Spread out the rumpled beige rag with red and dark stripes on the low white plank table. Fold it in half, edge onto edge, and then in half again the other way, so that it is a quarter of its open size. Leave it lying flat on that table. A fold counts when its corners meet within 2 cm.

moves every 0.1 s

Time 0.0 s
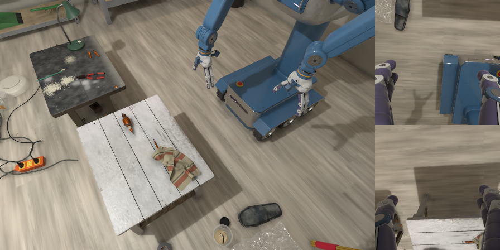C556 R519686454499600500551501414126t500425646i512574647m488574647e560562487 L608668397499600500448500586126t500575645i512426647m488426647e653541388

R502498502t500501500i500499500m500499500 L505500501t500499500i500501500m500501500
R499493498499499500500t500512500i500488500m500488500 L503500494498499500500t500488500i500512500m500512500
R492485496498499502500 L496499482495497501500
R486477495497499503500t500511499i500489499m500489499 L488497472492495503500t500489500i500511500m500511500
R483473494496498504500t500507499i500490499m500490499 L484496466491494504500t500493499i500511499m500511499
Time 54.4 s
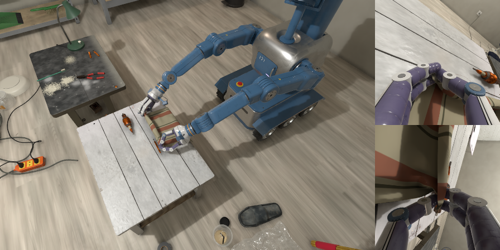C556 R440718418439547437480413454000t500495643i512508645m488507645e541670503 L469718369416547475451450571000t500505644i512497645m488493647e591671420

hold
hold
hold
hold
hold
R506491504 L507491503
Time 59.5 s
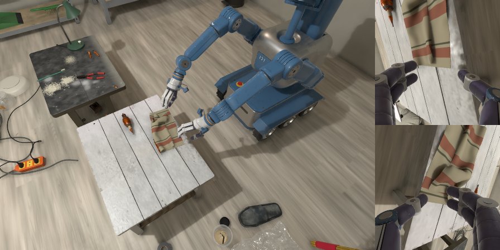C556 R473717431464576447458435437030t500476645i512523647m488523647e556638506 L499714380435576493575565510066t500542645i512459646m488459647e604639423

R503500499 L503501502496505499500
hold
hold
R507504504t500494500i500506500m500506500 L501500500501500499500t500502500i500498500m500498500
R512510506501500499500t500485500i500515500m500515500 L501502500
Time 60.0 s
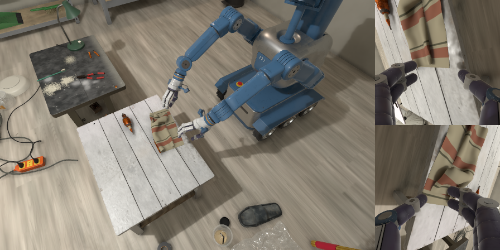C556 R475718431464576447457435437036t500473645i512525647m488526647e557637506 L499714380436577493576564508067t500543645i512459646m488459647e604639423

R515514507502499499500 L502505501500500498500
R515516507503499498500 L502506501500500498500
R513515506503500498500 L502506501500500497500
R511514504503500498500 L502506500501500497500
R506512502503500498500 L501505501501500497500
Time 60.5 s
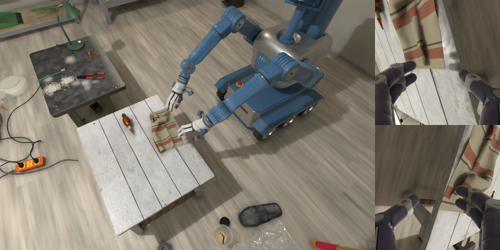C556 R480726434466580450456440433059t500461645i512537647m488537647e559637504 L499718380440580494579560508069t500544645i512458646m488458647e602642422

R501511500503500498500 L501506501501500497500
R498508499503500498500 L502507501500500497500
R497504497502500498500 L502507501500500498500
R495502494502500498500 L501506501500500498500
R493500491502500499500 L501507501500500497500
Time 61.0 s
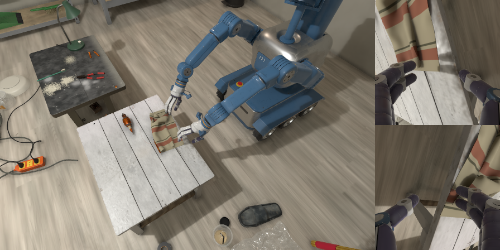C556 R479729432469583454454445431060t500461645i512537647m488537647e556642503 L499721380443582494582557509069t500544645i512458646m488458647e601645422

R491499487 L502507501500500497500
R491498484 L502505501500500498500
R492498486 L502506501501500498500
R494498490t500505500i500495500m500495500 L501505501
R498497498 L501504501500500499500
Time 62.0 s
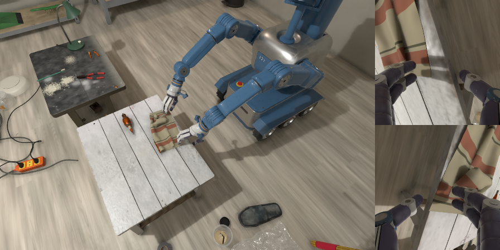C556 R473727431468581451455441432046t500468645i512531646m488531646e553644504 L499728380449586495585551509069t500544645i512458646m488458647e598650421

R500499509497500503500t500504500i500496500m500496500 L501504501500500499500
R499502506497500502500i500496500m500496500 L501504501
R499504504497500502500t500500501i500499500m500499500 L501504501
R499505504t500504500i500496500m500496500 L501502501500500500500
R499505503498500501500t500501500i500499500m500499500 L501501501
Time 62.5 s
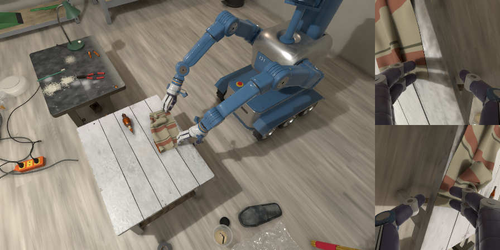C556 R472729434465578448457437435037t500473645i512526646m488526646e552642506 L499730379450586495586550509069t500544645i512458646m488458647e597652420

R500504502498500501500t500505499i500496499m500496499 L502501501
R501502502t500500501i500500501m500500501
hold
Rt500498501m500501501
Ri500501500
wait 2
R502500500t500501500i500499500m500499500 L501500501t500498500i500502500m500502500
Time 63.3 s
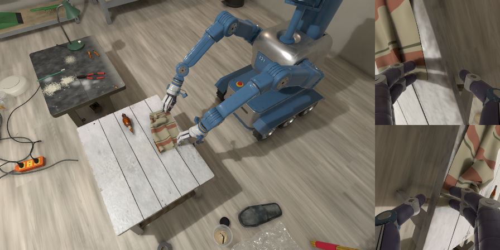C556 R472730434464576446458436436036t500473646i512526647m488526647e552643506 L499731379450586495586550509069t500544645i512458646m488458647e597652420

R502501500 L501501502t500494500i500505500m500504500
Lt500495500m500505500
L502500502500500502500t500498500i500502500m500502500
L502500503500500503500t500495500i500505500m500506500
L503499503499500503500m500505500
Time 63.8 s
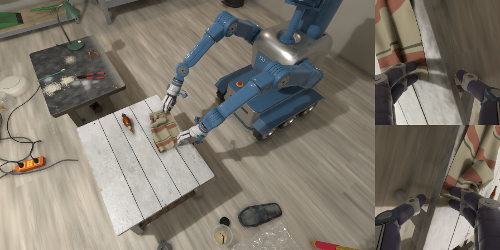C556 R472730434464576446458435436035t500474646i512526647m488526647e552643506 L499731380447585495584553509059t500538645i512462646m488461647e597651420

L504499504499500503500t500495500i500505500m500505500
Ri500499500 L504499504500500503500t500495500i500505500m500505500
Rm500499499 L504499504500500502500t500495500i500505500m500505500
Ri500498499 L503499503500500502500t500495500i500505500m500505500
Rm500498499 L503499504500500503500t500495500i500505500m500505500
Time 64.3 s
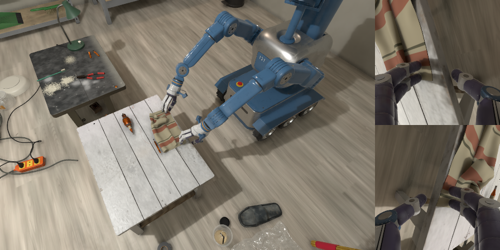C556 R472730434464576446458435436035t500474646i512526647m488526646e552643506 L500731381444582494582557509046t500530645i512467647m488467647e599648422

Rt500501500i500499500m500499500 L503498504500500503500t500495500i500506500m500510500
Rt500504499i500497500m500497500 L504498504500500503500t500495500m500505500
Rt500505500i500496500m500496500 L503498503500500503500t500498500i500510500m500506500
R501500500i500495500m500495500 L504499504500500503500t500501500i500505500m500506500
R501499500t500504500i500495500m500495500 L503498504499500503500t500501500i500505500
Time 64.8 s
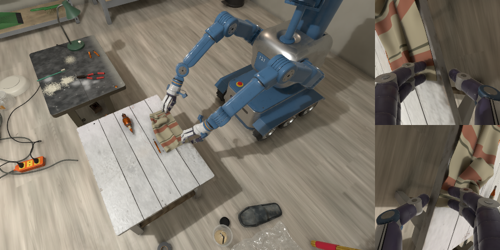C556 R471730433464576446458435436029t500478646i512524647m488524647e552643506 L501730383439579494578561509036t500527646i512475647m488474647e600645423

R502499500499500500500t500504500i500495500m500495500 L503499504499501503500i500506500m500506500
R503499501t500501500i500494500m500495500 L503499503500501503500i500506500m500506500
R504498501499500501500i500494500m500494500 L504498503500500503500i500506500m500506500
R504498501i500494500m500494500 L504498503i500506500m500507500
R504498501i500493499m500494499 L504498504500500502500i500506499m500507499
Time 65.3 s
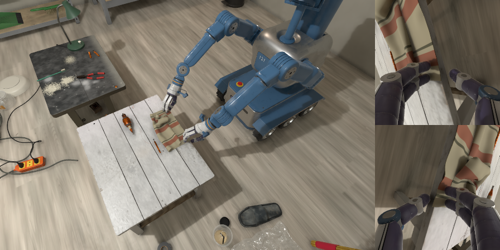C556 R472729433463575445458434437022t500479646i512519647m488518647e552642506 L502729384436576493576565508029t500528646i512482647m488482647e602642423

R504498501i500493499m500493499 L503498503i500506499m500507499
R505498501i500493499 L503498503i500506499m500507499
R505498501t500499500i500494500m500494500 L503498503i500505500m500506500
R505498502i500494500m500495500 L503497504i500505500m500506500
R504498502i500494500m500495500 L503497504i500505500m500506500
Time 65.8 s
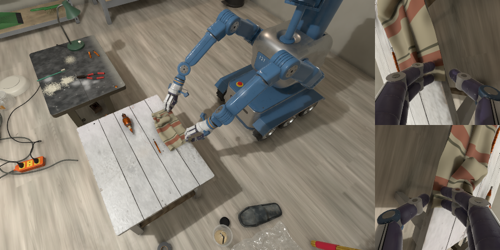C556 R474728433463575445458434437016t500478646i512512647m488512647e554641506 L502728385435575493575566509022t500528646i512489647m488489647e602640424

Ri500493499m500494500 Li500505500m500507499
Ri500493499m500494500 Li500505500m500507499
Ri500493499m500494500 Li500505500m500507499
Ri500493499m500493499 Li500506500m500507499
Ri500493499m500492499 Li500506500m500507499
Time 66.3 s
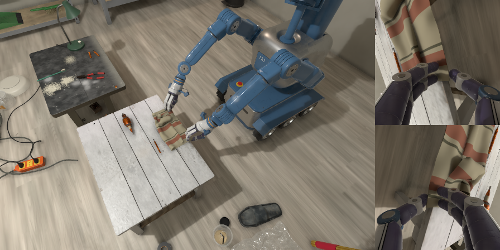C556 R474727433463575445459434437012t500478646i512507648m488507648e554640506 L503727385435575493575566508016t500528646i512495648m488494648e603640425

Rt500504499i500496498m500495498 Lt500497500i500502499m500503499
Rt500508497i500493496m500492496 Lt500493498i500505497m500506497
Rt500512496i500490495m500489494 Lt500495500i500504499m500505499
Rt500510497 Lt500495500m500502499
Lt500497501
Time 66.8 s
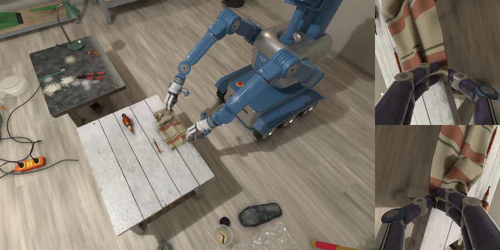C556 R474727433463575445459434437000t500488643i512502645m488502645e554640506 L503727385434575493575566508008t500521645i512497647m488496647e603640425

Ri500493497 Lt500496500
Rt500504499m500492497 Lt500495500i500502499
Lt500495500
Lt500495500
Ri500492497 Lt500495500
Lt500495500
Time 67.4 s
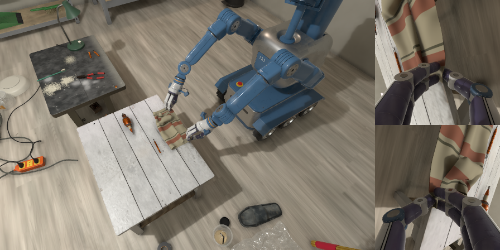C556 R474726433463575445459434437000t500489643i512502646m488502646e554640506 L503727385434575493575566509000t500514645i512497647m488496647e603640425

Rt500504498 Lt500495500
Rm500492497 Lt500495500
Lt500499499
Lt500495498i500506498m500505498
Rt500505498 Lt500494497i500507497m500506498
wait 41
R502498502500500500500 L501496502500500500500
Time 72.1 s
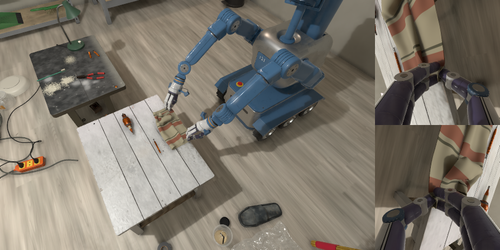C556 R474726433463575445459434437000t500489643i512501646m488501646e554640506 L503727385434575493575566509000t500511645i512497647m488497647e603640425

R501489502499500500500 L500488503500499501500
R500479502498501501500m500492497 L499478503499499503500m500505498
R499472503497501502500i500493497 L499471503499499504500t500494498m500505498
R499469504497501502500 L498469503500500504500t500493497i500507497
R498468504496501502500i500493497 L497468504500500504500
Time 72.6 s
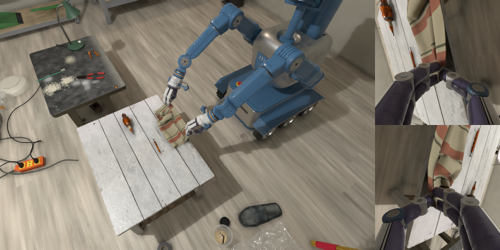C556 R473714434460572443459430441000t500488643i512500646m488499646e557635509 L501714387431572492571570509000t500510645i512498647m488498647e606635428

R495467504496500502500t500506498 L495468504500499504500
R492467504496500503500 L492467504499499505500
R488466504495501504500i500493497 L488465504499500506500m500505497
R485463504494501504500 L485463504499500507500t500492497i500507497
R482463505494501504500 L482463504499499508500
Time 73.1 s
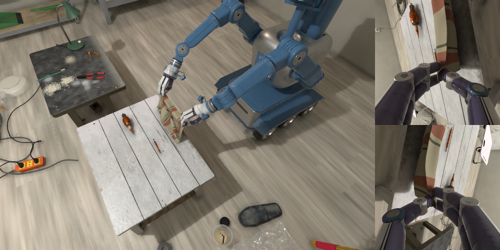C556 R466697436456564437463424447000t500488644i512499646m488499646e558630514 L495697388424565490564576509000t500510645i512498647m488498646e608630431

R479462504493501505500 L479463504499499509500i500508497m500505498
R477463504492501506500m500493497 L478464504499499509500m500506498
R477466504493500506500 L478466503499500509500
R479470503493500505500t500507498 L479470503498500509500t500491496i500508496m500506497
R480473503493500505500m500493496 L481473502498500509500t500490496i500509496m500506497
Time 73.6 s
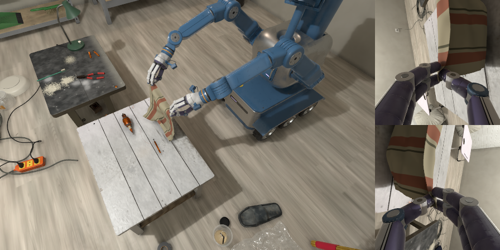C556 R454679437451552430470415458000t500488644i512499646m488499646e553631520 L483679390416553488552585508000t500510646i512498647m488499646e605632433

R480476503493500505500 L481476502499500508500t500489495m500507496
R480478502493500505500i500492496 L481478502499500508500
R481482501493500505500t500507497 L482481502499501509500i500510495
R481482501493500505500 L481482501499501509500t500489495m500507497
R481483501493500506500 L481483500499500509500
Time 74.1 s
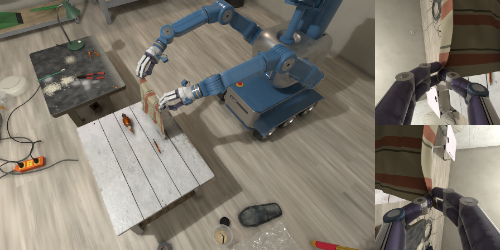C556 R443668437447540425477408468000t500488644i512499646m488499646e547636521 L471668390409540488540592506000t500510646i512498647m488499646e601639432

R481484501492500506500 L482484501498500510500
R483486501492500506500 L484486501498500510500
R485487501493500505500 L486488501499500509500
R488490501494499504500 L489490501499501507500
R492492502495499504500 L493492501499501506500
